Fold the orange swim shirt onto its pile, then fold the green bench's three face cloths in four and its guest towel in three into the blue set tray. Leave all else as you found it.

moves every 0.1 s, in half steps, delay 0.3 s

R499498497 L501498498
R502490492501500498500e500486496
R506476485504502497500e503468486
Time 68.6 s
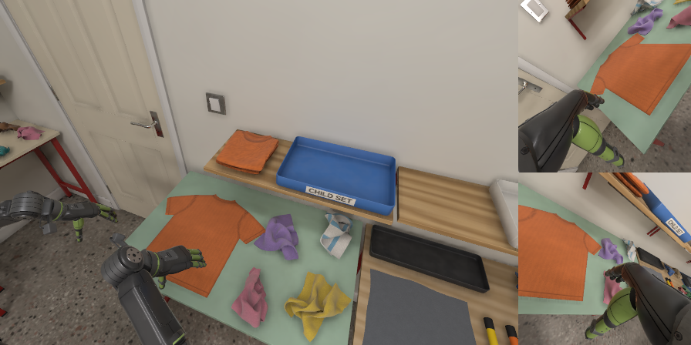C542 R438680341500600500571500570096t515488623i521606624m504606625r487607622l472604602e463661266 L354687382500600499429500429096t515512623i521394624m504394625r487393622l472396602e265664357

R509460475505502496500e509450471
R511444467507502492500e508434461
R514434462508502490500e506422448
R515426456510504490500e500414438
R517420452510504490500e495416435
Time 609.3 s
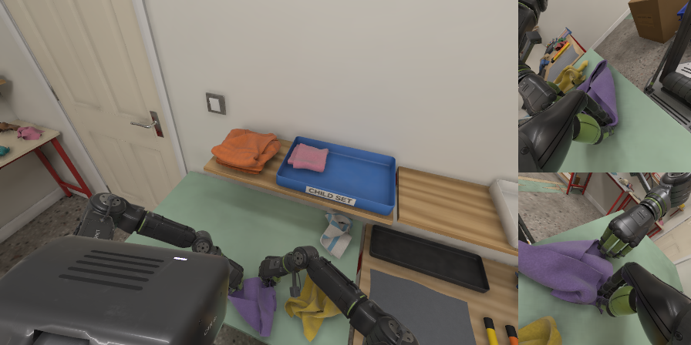C542 R505729355500600500402500522000t515536625i521552626m504552626r487547621l472549609e567664291 L471729349500600500413500549000t516464625i521448626m504448625r487453622l472451609e389638361

Rt501520493i498488495m500494497 Lt501479493i499511496m501505498
Rt502525490i498485494m500493496 L497502496t501474490i499514494m501507497
R500502496t502526490 L497500496
Lt501474489
Rm501493497 L498502499
hold
R501500498 L498500499
hold
Ri499484493m500492496
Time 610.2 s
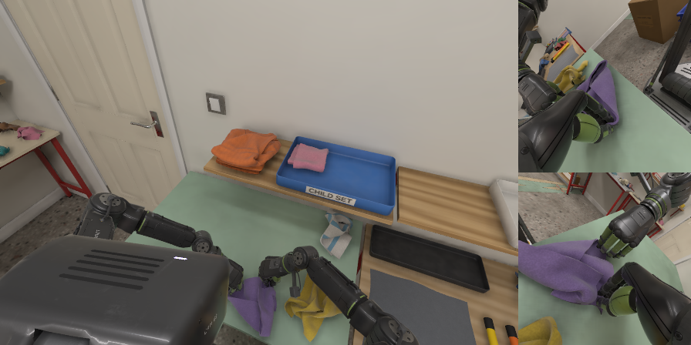C542 R505729355500600500402500522000t515537625i520552626m504552626r487547621l472549609e568664291 L470729348500600500413500549000t517461625i525449626m504450625r487453622l472451609e389638361

R500502496
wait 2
R502490497 L496490503
R504478493500502500500 L494478506
R506462490501504498500 L492462510500498500500
R509450489501506498500 L490452513500496500500t501476490
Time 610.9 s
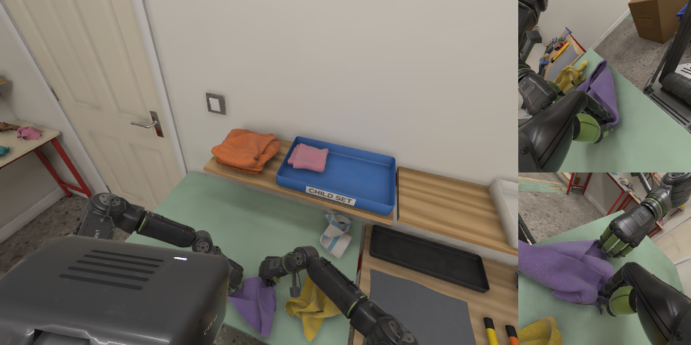C542 R505728354500600500402500522000t514538625i519552626m503551626r487547621l472549609e568664290 L470728349500600500413500549000t517461625i525448626m504450625r487453622l472451609e389638361

R509440489500506500500 L489442516500494500500
R509438489500506500500 L489438519500494500500e480464495
R507436492500506500500 L491436525500494500500
R506438497500508500500 L493438528500494500500
R504438500500508500500 L496438528500494500500
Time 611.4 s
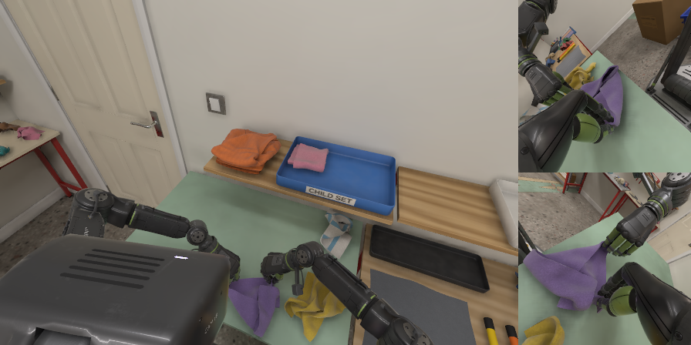C542 R507715352500600500404500527000t514538625i519553626m503551626r487547621l472549609e574658288 L468715353500600500411500546000t517461625i525448626m504450625r487453622l472451609e382630360

R504438500500508500500 L498438529499494502500
R504438500500510500500e514468503 L498438529501496503500
R505438498500508500500 L498436529502494501500
R504438500500506500500e505484503 L497436526500494500500e493472496
R505438503500506500500e505472507 L498436524e497472496
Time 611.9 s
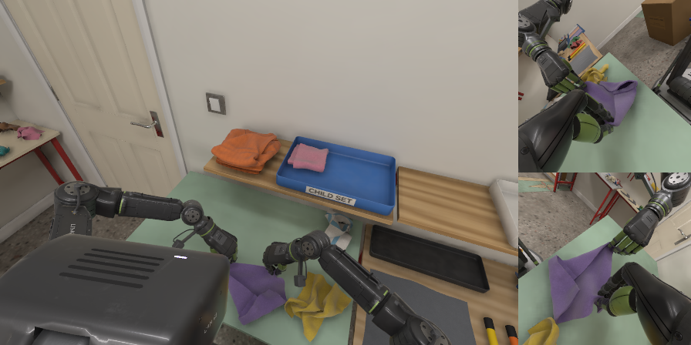C542 R509699352500600500406500534000t514538625i519552626m503551626r487547621l472549609e578651287 L466699362500600500409500541000t517461625i525448626m504450625r487453622l472451609e378623358

R504436505 L501436523500498500500e503472499
R507434508 L503436523
R507436508 L504434521
R506434510 L505434519
R505438507 L504440518
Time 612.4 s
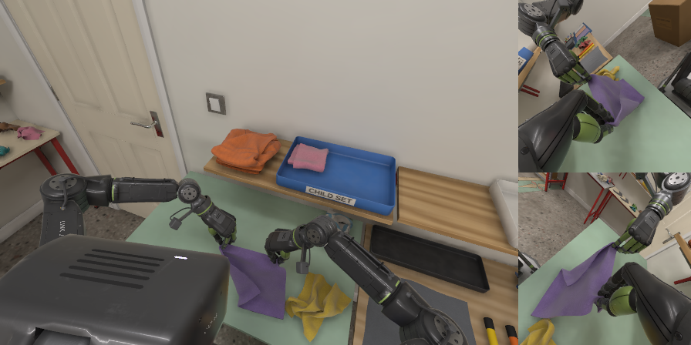C542 R510682354500600501407500538000t514538625i519552626m503552626r487547621l472549609e580643289 L466682369500600500407500538000t516461625i525448626m504450625r487453622l472451609e377616357

R505446507 L504446514
R504458505 L503456511
R503470502 L501470507
R503484499 L501484503
hold
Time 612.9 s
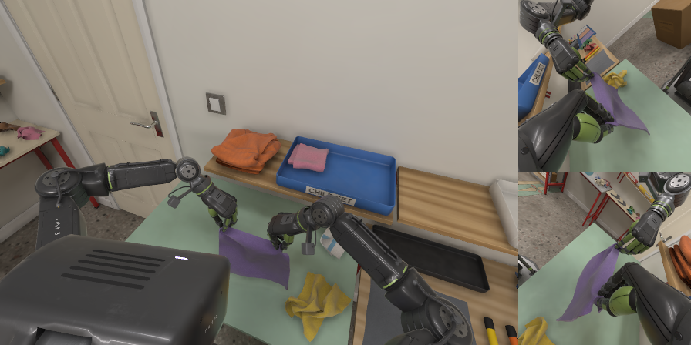C542 R511667356500600501407500538000t514538625i519552626m503552626r487547621l472549609e579637293 L468667374500600500407500538000t516461625i525448626m504450625r487453622l472451609e378611357

Rt504525490 L499498497
hold
hold
hold
hold
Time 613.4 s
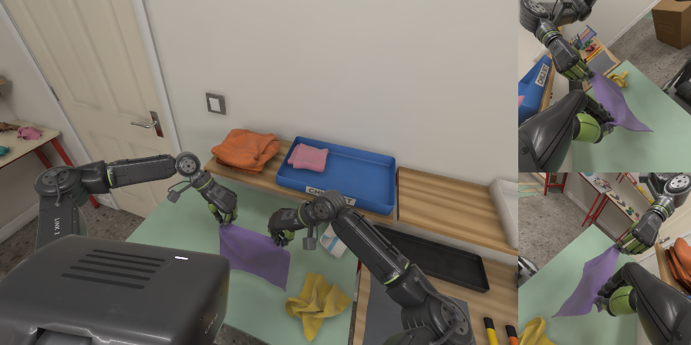C542 R512665357500600501407500538000t514538625i519552626m503552626r487547621l472549609e579636293 L468665375500600500407500538000t517461625i525448626m504450625r487453622l472451609e378611357

hold
hold
hold
hold
hold
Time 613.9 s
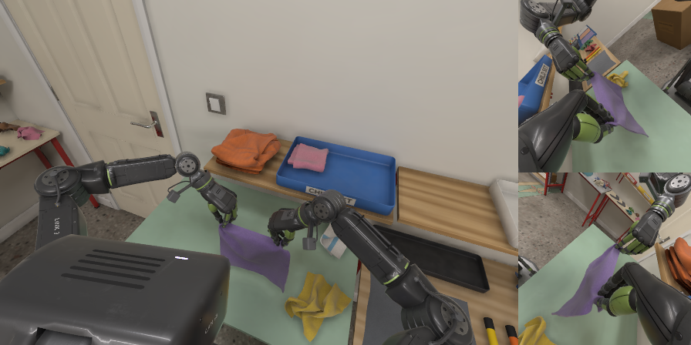C542 R511666357500600501407500538000t514538625i519552626m503552626r487547621l472549609e579636293 L468666375500600500407500538000t517461625i525448626m504450625r487453622l472451609e378611357

hold
hold
hold
hold
hold
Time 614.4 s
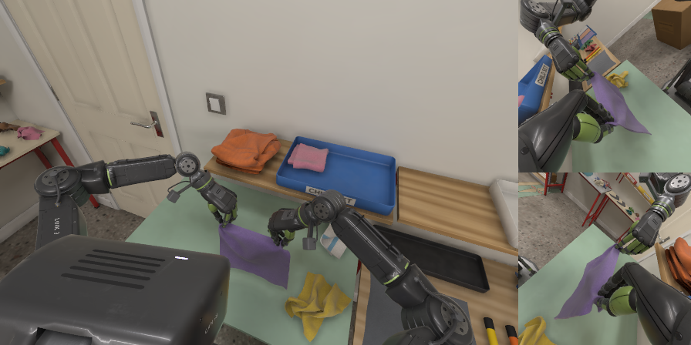C542 R512666357500600500407500538000t514538625i519552626m503552626r487547621l472549609e579636293 L468666375500600500407500538000t517461625i525448626m504450625r487453622l472451609e378611357

hold
hold
hold
hold
hold
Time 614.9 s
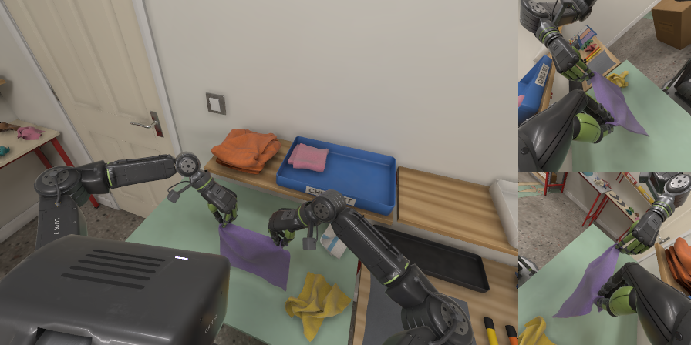C542 R512666357500600501407500538000t514538625i519552626m503552626r487547621l472549609e579636293 L468666375500600500407500538000t517461625i525448626m504450625r487453622l472451609e378611357

hold
hold
hold
hold
hold
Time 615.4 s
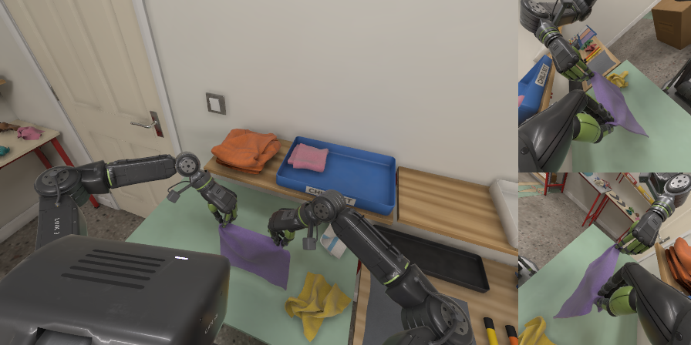C542 R512666357500600501407500538000t514538625i519552626m503552626r487547621l472549609e579636293 L468666375500600500407500538000t517461625i525448626m504450625r487453622l472451609e378611357

hold
hold
R503500506 L503500506e509498505
R507504516 L507504516e516500509
R511508525 L511508525e521504512
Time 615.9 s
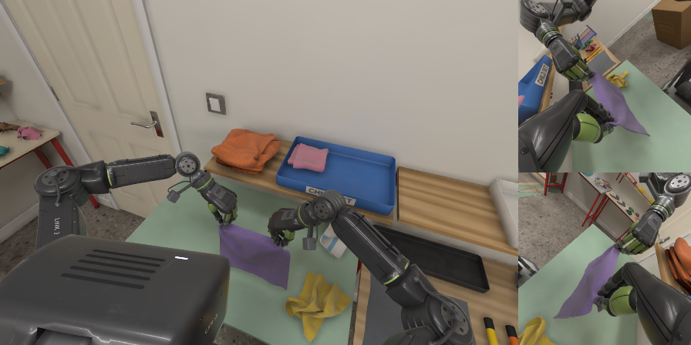C542 R512666357500600501407500538000t514538625i519552626m503552626r487547621l472549609e579636293 L468666375500600500407500538000t517461625i525448626m504450625r487453622l472451609e378611357

R514512533497500501500 L514512533e531504515
R515514538 L517514539
R516516541 L518516542500500500500
R516518541e483498518 L517516539
R514522533e485502515 L514520533
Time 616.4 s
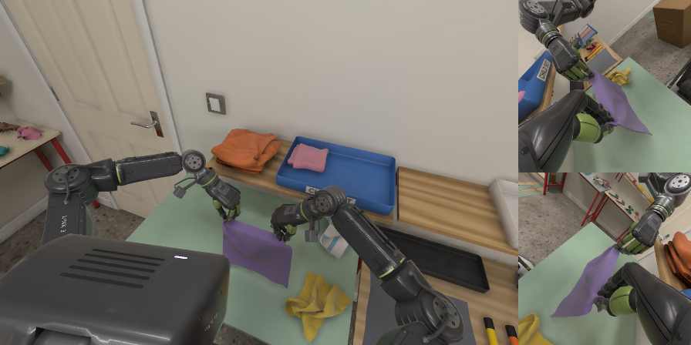C542 R515669366500600499407500538000t514538625i519552626m503552626r487547621l472549609e576637297 L472669384500600500407500538000t517461625i525448626m504450625r487453622l472451609e384611360

R503522504 L503524504
R491524472 L491526472
R485518453 L482516454
R482512446 L478510449
R481508448 L480508450
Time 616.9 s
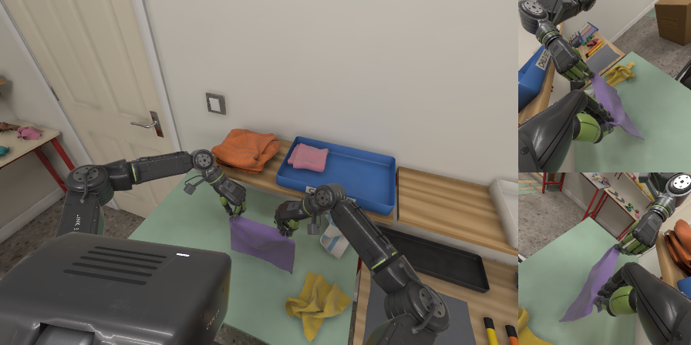C542 R516676368500600499407500538000t514538625i519552626m503552626r487547621l472549609e575639298 L472676386500600500407500538000t516461625i525448626m504450625r487453622l472451609e387615362

R482510451 L482510451e471498486
R484510455 L484510455e473498487
R486508460 L484508459e481496489
R488506468 L488506468e484500491
R491506475 L491504475e490504494
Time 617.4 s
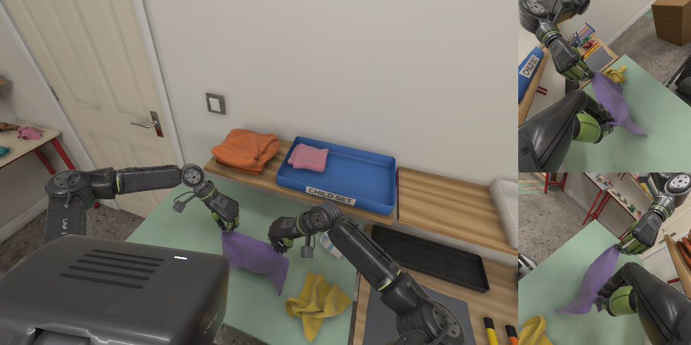C542 R511678356500600499407500538000t514538625i519552626m503552626r487547621l472549609e579641291 L468678374500600500407500538000t517461625i525448626m504450625r487453622l472451609e378615358

R496498486 L496498486
hold
hold
hold
L499498497
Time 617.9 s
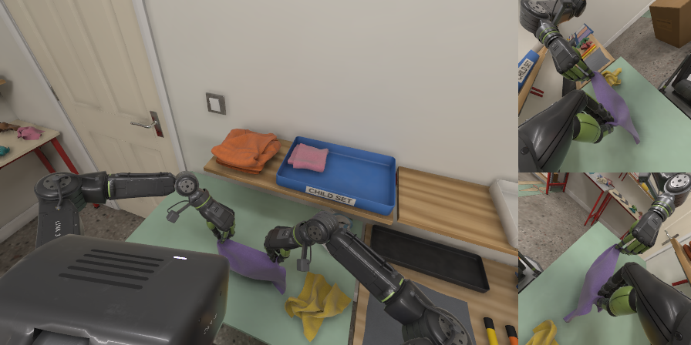C542 R509680351500600499407500538000t514538625i519552626m503552626r487547621l472549609e581642289 L466680369500600500407500538000t516461625i525448626m504450625r487453622l472451609e375615356

hold
hold
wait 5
R499492493 L498498495
R499486490 L497500489
R497480489503502499500 L494500485
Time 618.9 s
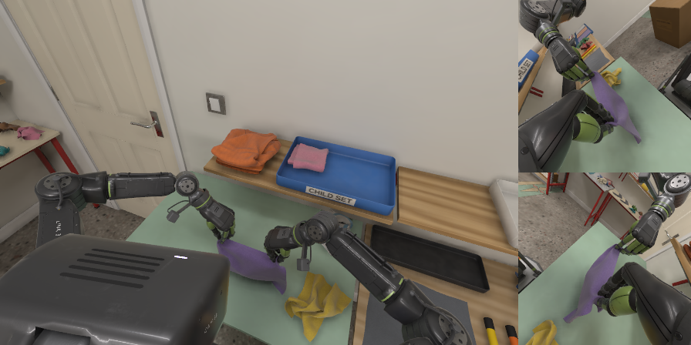C542 R509680351500600499407500538000t514538625i519552626m503552626r487547621l472549609e580642289 L465680369500600500407500538000t516461625i525448626m504450625r487453622l472451609e375615356

R494480485 L494500483
R494486478 L493500480
R491494475 L493502480
R492498477 L494502483
R494500483 L496500486
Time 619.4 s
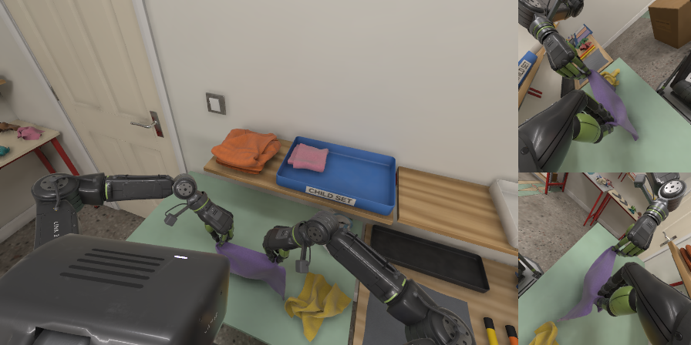C542 R507676347500600501408500538000t514538625i519552626m503552626r487547621l472549609e582641288 L464680365500600500407500538000t516461625i525448626m504450625r487453622l472451609e373615355

R497500489 L498500492
hold
hold
hold
hold
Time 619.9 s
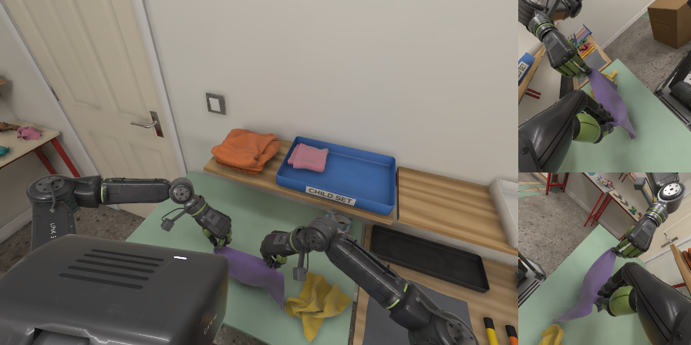C542 R506676345500600500408500538000t514538625i519552626m503552626r487547621l472549609e582641286 L463681363500600500407500538000t516461625i525448626m504450625r487453622l472451609e372616354

hold
hold
hold
hold
R500496496505500498500 L499496497504500497500
R498496495511500497500 L498496495509500496500
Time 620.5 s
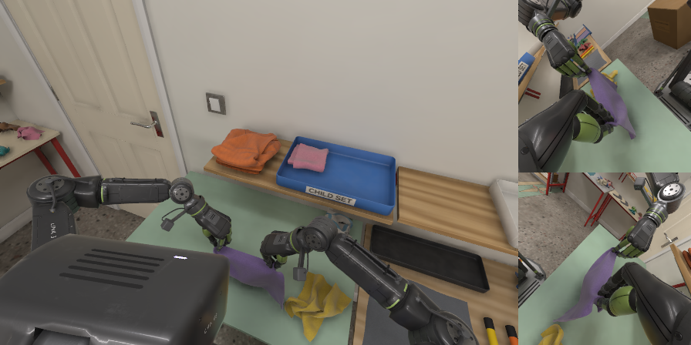C542 R506676345500600500408500538000t514538625i519552626m503552626r487547621l472549609e582641286 L463681363500600500407500538000t516461625i525448626m504450625r487453622l472451609e372616354

R498496492517500494500e508492490 L498496492515500494500
R499496490522500489500 L498496492518502492500
R499496490526500490500 L498496492523500492500
R497498489529500489500 L498496492523500492500
R498498487530500487500 L496496491524500490500e482494483
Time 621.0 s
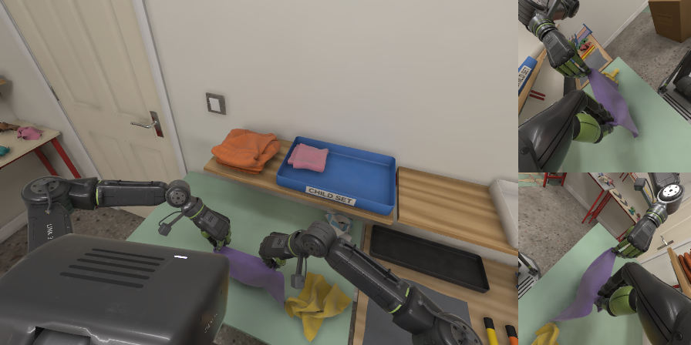C542 R506675344506599515408500538000t514538625i519552626m503552626r487547621l472549609e584640285 L463680363505599511408501538000t516461625i525448626m504450625r487453622l472451609e369615352

R498496487530500487500 L496498491524500490500
R497496489531500490500 L496496491525500491500
R497496489531500490500 L499496490524500490500
R497498489526500490500 L499498490521500491500
R496498491524500490500 L498498492520500493500
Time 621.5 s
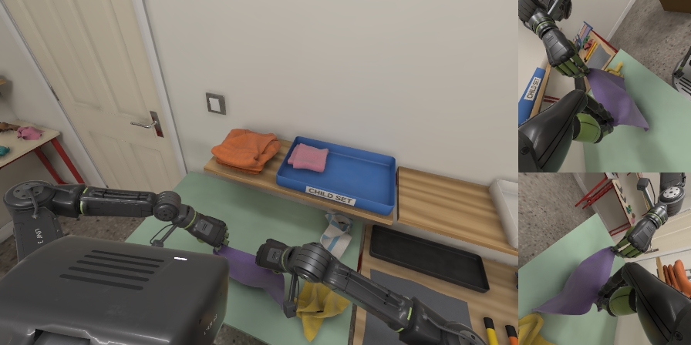C542 R505675343516591539408500538000t514538625i519552626m503552626r487547621l472549609e585641281 L462680362513594531408500538000t516461625i525448626m504450625r487453622l472451609e363615348

R498498492520500493500 L498498495516500495500
R499498493515500494500 L500498496512500495500
R502498497507500495500 L499498497
R501498498
hold
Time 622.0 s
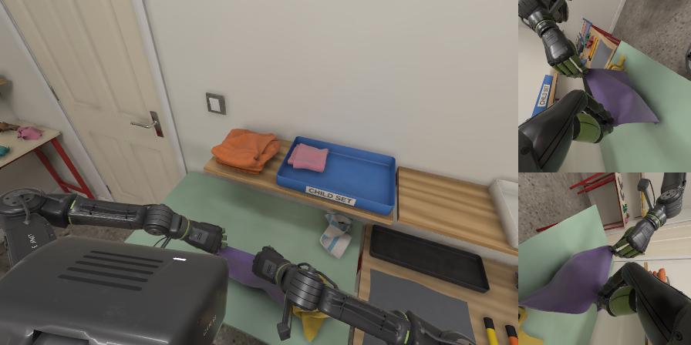C542 R505674342523580556408500538000t514538625i519552626m503552626r487547621l472549609e585645278 L462679361519587546408500538000t516461625i525448626m504450625r487453622l472451609e359617344

hold
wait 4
R497496496 L497490496503500499500
R495492497 L494484494505500498500
R492488498 L490476494508498498500
R488488500 L485470494511498497500
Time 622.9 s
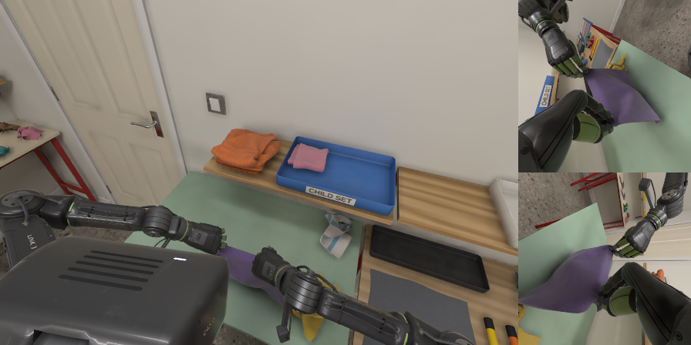C542 R505674342524579557407500538000t514538625i519552626m503552626r487547621l472549609e585645279 L462679361520586547408500538000t516461625i525448626m504450625r487453622l472451609e358618344

R481488505 L478472499508500498500
R475492511 L474482506505500498500
R487504520 L486500517
R501518528501500503500 L502516526
R512526532 L510524531
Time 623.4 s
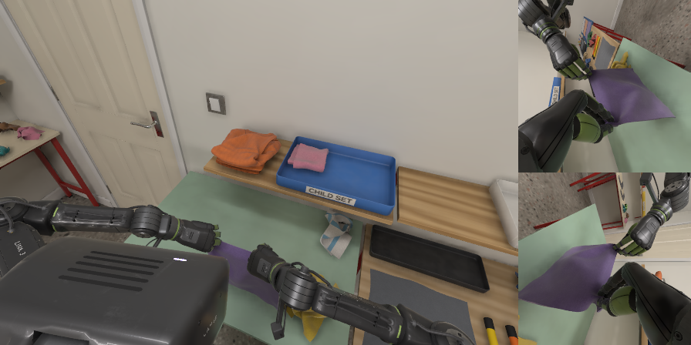C542 R500672344524579557407500538000t514538625i519552626m503552626r487547621l472549609e582645285 L457673362522582553407500538000t516461625i525448626m504450625r487453622l472451609e352618337

R516526529 L515524531
R515526527 L514524528
R513528526 L511528525e521498523
R511530525 L511528525
R511532525 L510530526
